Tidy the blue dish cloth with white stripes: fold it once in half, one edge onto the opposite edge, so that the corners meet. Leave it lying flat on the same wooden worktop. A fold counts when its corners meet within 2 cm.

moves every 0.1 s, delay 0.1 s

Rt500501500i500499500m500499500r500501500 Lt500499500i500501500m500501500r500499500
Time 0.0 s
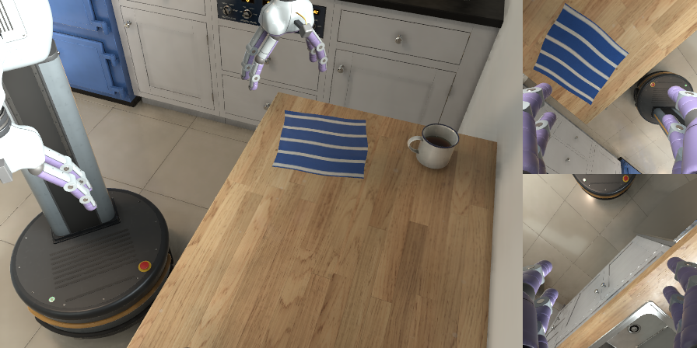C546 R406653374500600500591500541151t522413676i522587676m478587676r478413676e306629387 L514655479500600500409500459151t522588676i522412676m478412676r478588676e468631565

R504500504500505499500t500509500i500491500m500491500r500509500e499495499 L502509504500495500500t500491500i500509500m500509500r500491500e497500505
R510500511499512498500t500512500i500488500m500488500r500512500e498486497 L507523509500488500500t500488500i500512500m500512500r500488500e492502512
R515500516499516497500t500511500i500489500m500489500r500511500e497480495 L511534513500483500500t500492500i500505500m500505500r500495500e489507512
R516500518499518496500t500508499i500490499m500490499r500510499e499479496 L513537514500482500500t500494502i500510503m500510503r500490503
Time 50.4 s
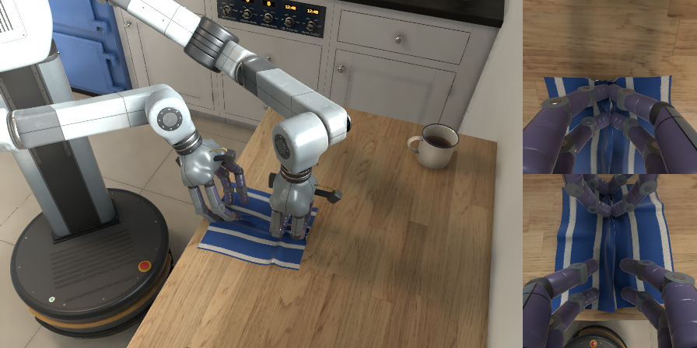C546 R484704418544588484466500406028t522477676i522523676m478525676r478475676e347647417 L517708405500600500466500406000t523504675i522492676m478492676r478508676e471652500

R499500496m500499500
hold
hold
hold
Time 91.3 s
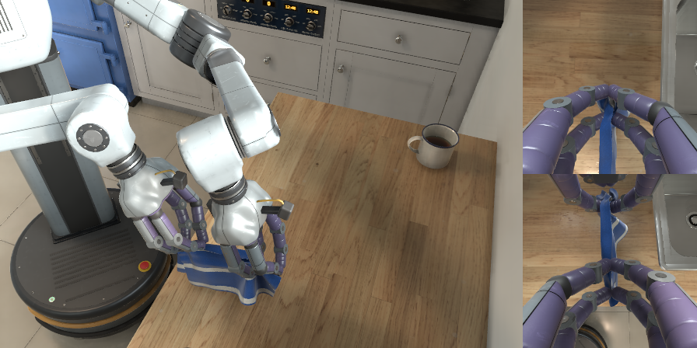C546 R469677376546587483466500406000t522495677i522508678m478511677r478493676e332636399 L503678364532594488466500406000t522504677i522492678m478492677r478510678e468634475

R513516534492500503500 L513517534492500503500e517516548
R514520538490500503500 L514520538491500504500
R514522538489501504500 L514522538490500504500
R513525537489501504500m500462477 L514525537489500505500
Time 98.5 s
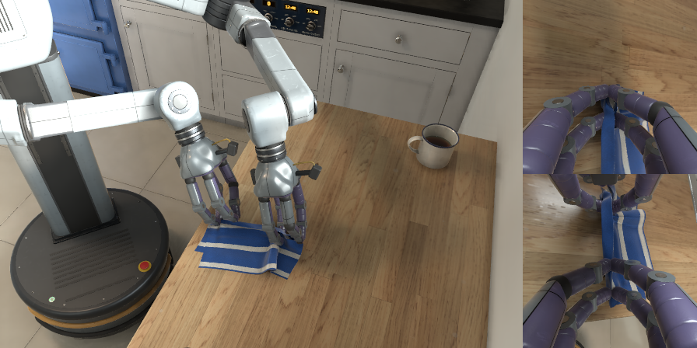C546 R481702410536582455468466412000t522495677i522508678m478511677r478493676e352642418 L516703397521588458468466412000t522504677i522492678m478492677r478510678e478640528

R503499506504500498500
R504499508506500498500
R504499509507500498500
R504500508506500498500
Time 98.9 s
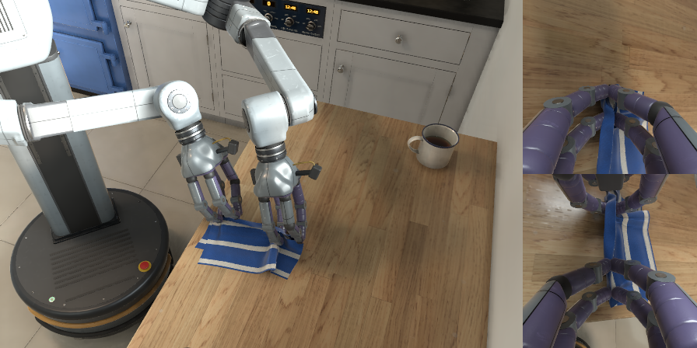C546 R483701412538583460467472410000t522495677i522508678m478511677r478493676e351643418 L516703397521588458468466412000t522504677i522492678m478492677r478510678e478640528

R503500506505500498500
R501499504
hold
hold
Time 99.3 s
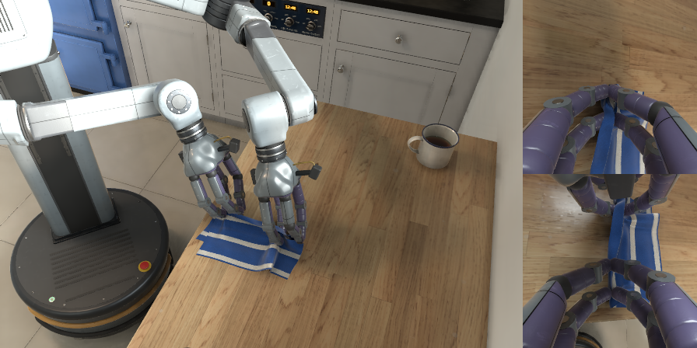C546 R484701416540585466466479408000t522495677i522508678m478511677r478493676e351644419 L516703397521588458468466412000t522504677i522492678m478492677r478510678e478640528

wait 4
R500500500t500526485i500461476m500464479r500534479 L500499501t500475485i500538477m500536478r500462477
R500499502501500500500t500508492i500481487m500482489r500516489 L501499502501500501500t500492493i500519488m500517489r500481488
R501499504503500499500t500480500i500513497m500511498r500486499 L502499502505501501500t500516499i500487497m500486498r500512497
R502499504505500498500t500465500i500524498m500528499r500469500 L502500503510502502500t500531500i500476498m500468499r500529498
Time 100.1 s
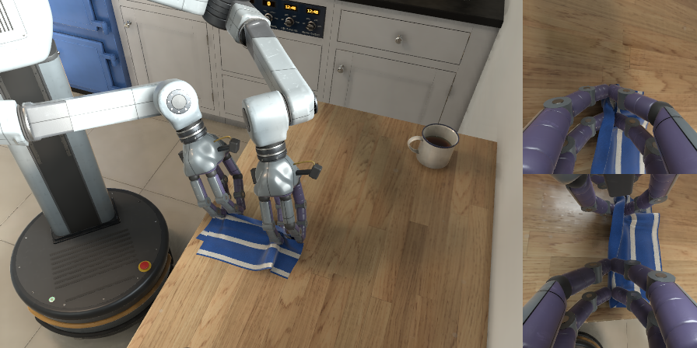C546 R484701416540585466466479408000t522495677i522507677m478511677r478493676e351644419 L516703398521589459468466411000t522505677i522492677m478492677r478511678e478640528

R501500503505500498500t500470501i500533501m500532501r500465501 L502500503511502502500t500527501i500467501m500464501r500533500
R501500503505500498500t500482499m500523501r500475501 L502500503510501502500t500523500m500475501r500524501
R501501505505500498500t500495499m500509500r500490500 L502501504510501503500m500491500r500509500
R502501506505500498500m500501500r500499500 L503501505510501503500
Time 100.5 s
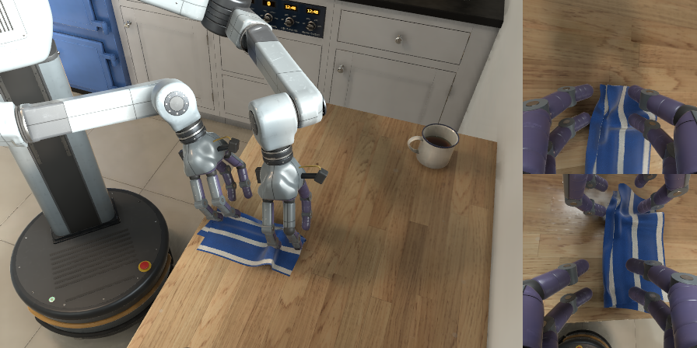C546 R485701418542586473466487407053t522462676i522535676m478539676r478461676e350645418 L517703400517594472467479408051t522535676i522465676m478460676r478539676e478641521

R503502508506500498500e498501499 L504503507513501503500
R504503510507500497500 L506504509515501504500
R503505509505500498500 L504505509512500504500
R502506508503500499500 L503505507508500503500
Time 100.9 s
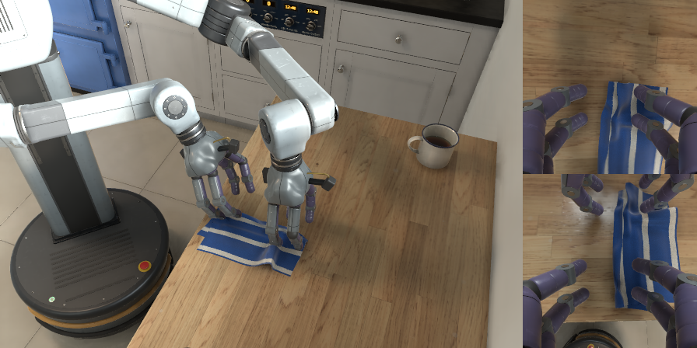C546 R486702422545587480465497406060t522461676i522539676m478540676r478460676e349646418 L519705404511599490466494406062t522541676i522460676m478459676r478541676e478641511

R502504507 L502503506504500502500
R501499504 L501499504
R500488501 L501488502
R497476500 L500478500
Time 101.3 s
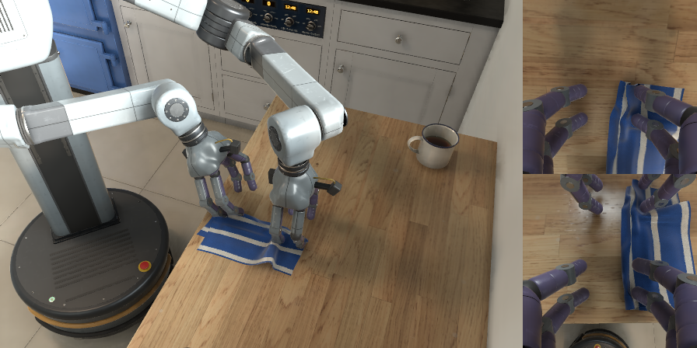C546 R487704424546587483465500406060t522461676i522539676m478540676r478460676e350647420 L520706406508600497466500406062t522541676i522460676m478459676r478541676e477641508

R486469500 L498470495501500501500
R477469499e482496480 L496470491502500503500
R482480498e487496485 L496480492
hold
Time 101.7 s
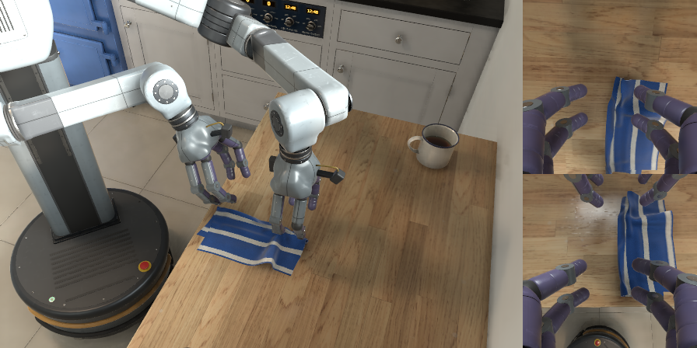C546 R482692425546587483465500406060t522461676i522539676m478540676r478460676e346646414 L519695405506600498466500406062t522541676i522460676m478459676r478541676e478638505

hold
hold
R500500501
hold
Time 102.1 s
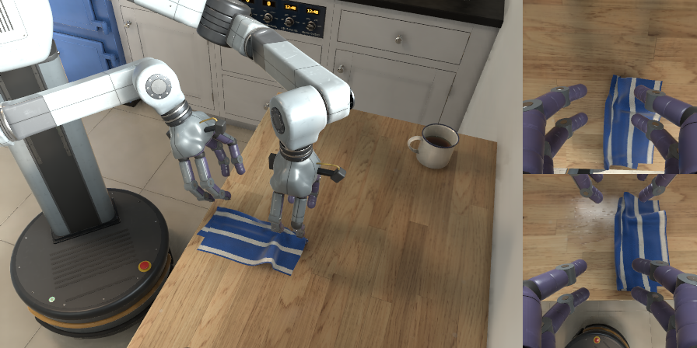C546 R481691424546587483465500406060t522461676i522539676m478540676r478460676e345645413 L519693404505600498466500406062t522541676i522460676m478459676r478541676e478637504

R497499499
L499499499
hold
L500500500
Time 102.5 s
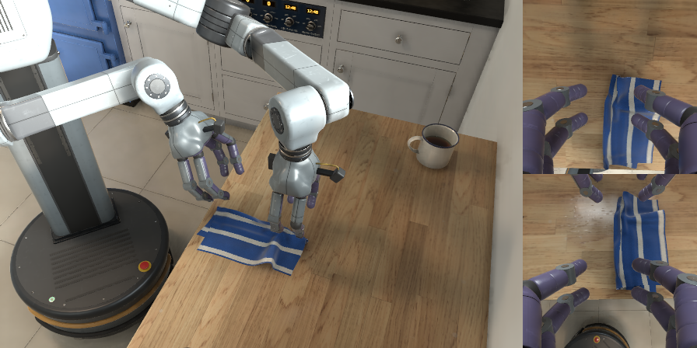C546 R480690424546587483465500406060t522461676i522539676m478540676r478460676e345645413 L519693404505600498466500406062t522541676i522460676m478459676r478541676e478637504

R499499500
hold
R490496503 L490499495499500501500t500508500i500491500m500492500r500508500
R474490510 L474499486t500517500i500482500m500483500r500517500
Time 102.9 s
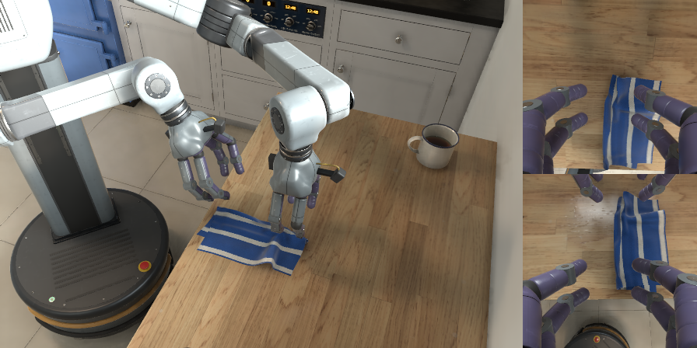C546 R480690424546587483465500406060t522461676i522539676m478540676r478460676e345645413 L519693404505600498466500406062t522541676i522460676m478459676r478541676e478637504

R463486514 L461499479499500501500t500517500i500482500m500483500r500518500
R459484514e473505483 L455498476499500502500m500488500r500512500
R459483514 L453500476499500502500
R460484514 L455504477499500502500e491512485
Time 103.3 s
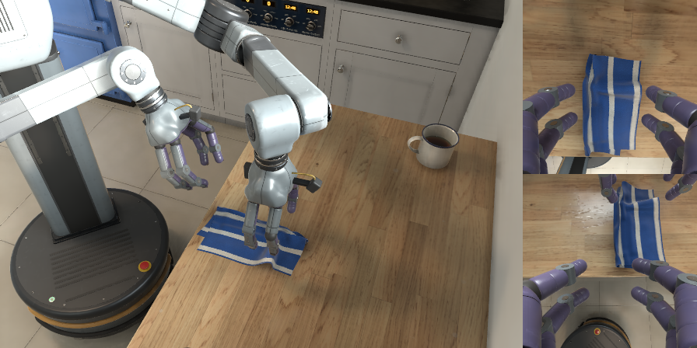C546 R466685429547587483465500406060t522461676i522539676m478540676r478460676e335648407 L504693396503600497466498406096t522558676i522442676m478442676r478558676e476640500

R461485515 L457507478498500502500
R461485515 L459509478498501502500
R469488511 L463511480499501502500
R485494505 L467513482499500502500
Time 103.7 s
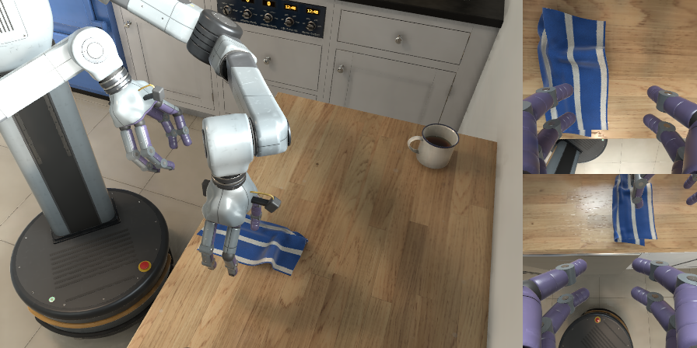C546 R449678436547587483466500406060t522461676i522540676m478540676r478460676e324651402 L485696385500600494466495406099t522559676i522441676m478441676r478559676e473645494

R497499501 L473514486498500502500
L480514490498500502500
L489510494
L495504498499500501500
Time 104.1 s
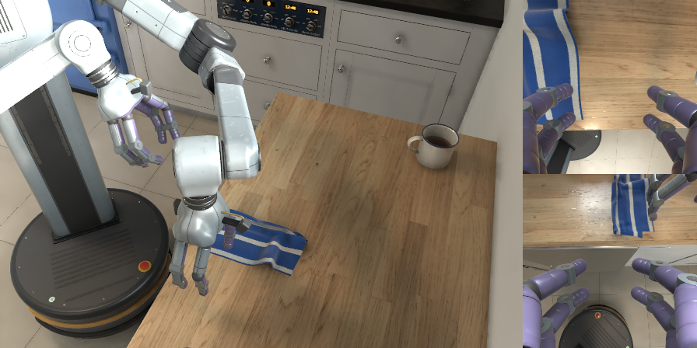C546 R445677437546587483465500406060t522461676i522540676m478540676r478460676e322651401 L473701379498600493466492406099t522559676i522441676m478441676r478559676e469648489

hold
R499499500 L499499500
hold
hold
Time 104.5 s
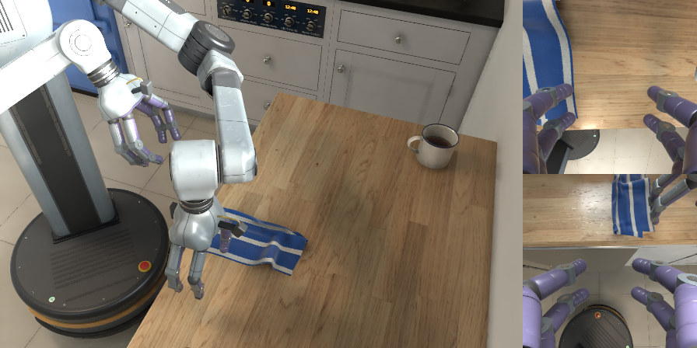C546 R445676437546587483465500406060t522461676i522540676m478540676r478460676e323651401 L471702378497600492466491406099t522559676i522441676m478441676r478559676e469649489

L501500500
R501500500e500497498 L502500501
hold
hold
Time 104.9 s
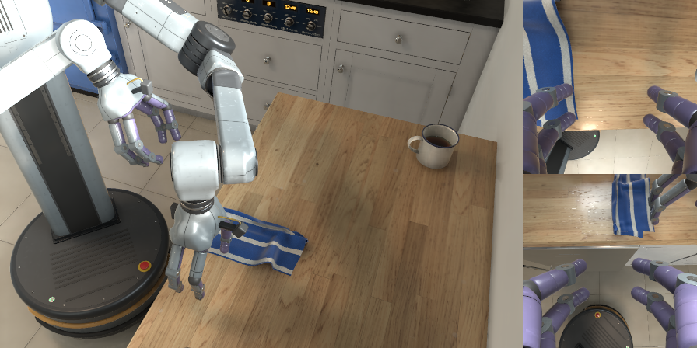C546 R445676437546587483465500406060t522461676i522540676m478540676r478460676e323651401 L472703378497600492466491406099t522559676i522441676m478441676r478559676e469649489

hold
R500500500
L500500500
L500505501
L500510501
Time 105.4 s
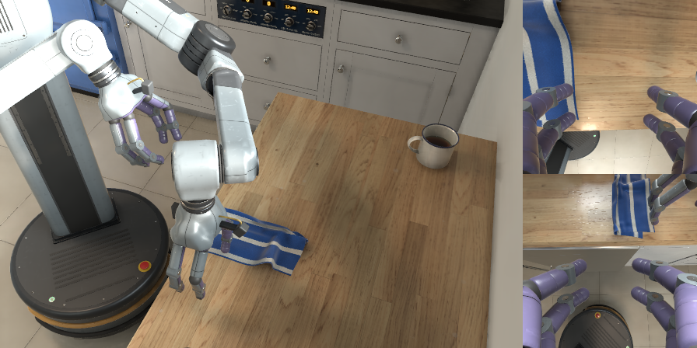C546 R445677437546587483465500406060t522461676i522540676m478540676r478460676e323650401 L472703378497600492466491406099t522559676i522441676m478441676r478559676e469649489

L500511501
L500509501
L499505501500501500500
L498504502500502500500
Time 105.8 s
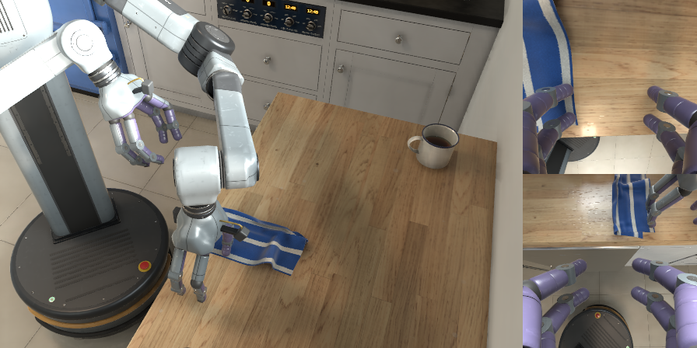C546 R445676437546587483465500406060t522461676i522540676m478540676r478460676e323650401 L472706379497600492466491406099t522559676i522441676m478441676r478559676e468650490

L497503505500504500500i500499500
L496503509500506500500m500499500
L495503512499507501500
L495503513499507501500e502505514
